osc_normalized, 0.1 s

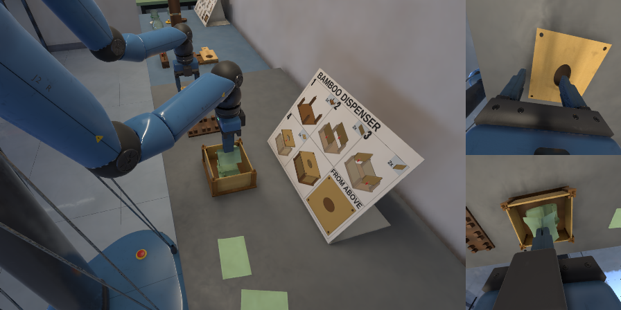R 458 26 116, 0 0 -100, -8 -100 0, 2. L 447 497 56, 0 0 -100, 100 -6 0, 68. Base. Camera 262 -542 657, 25 68 -69, 94 -35 0

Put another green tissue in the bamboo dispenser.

[-0.003, 0.001, -0.004, -0.003, 0.001, -0.007, 1.00, 0.000, 0.000, 0.000, 0.000, 0.000, 0.000, -0.44, 0.000, 0.000, 0.000]
